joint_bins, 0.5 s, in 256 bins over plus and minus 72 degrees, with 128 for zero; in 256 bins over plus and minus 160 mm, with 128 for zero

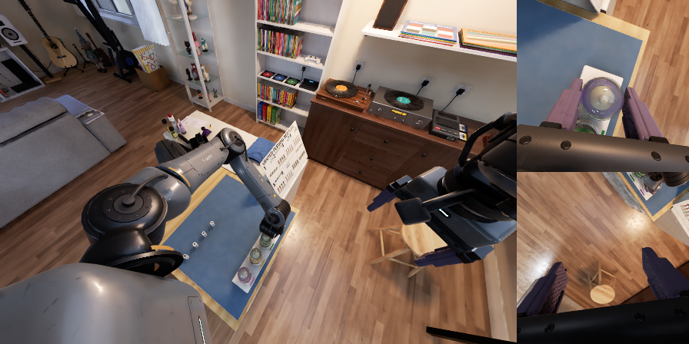R joints 150 -7 -130 86 -43 63 -172, 461 47 1424, 0 0 -100, 0 100 0, 94. L joints 63 46 -112 106 -58 -57 9, 396 302 912, 36 31 -88, 66 -75 1, 51. Torso joints 772. Base. Camera 191 66 1735, 25 53 -81, 91 -42 0

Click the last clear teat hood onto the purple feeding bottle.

128 128 128 128 128 128 128 255 128 128 128 128 128 128 128 189 128 128 128 128
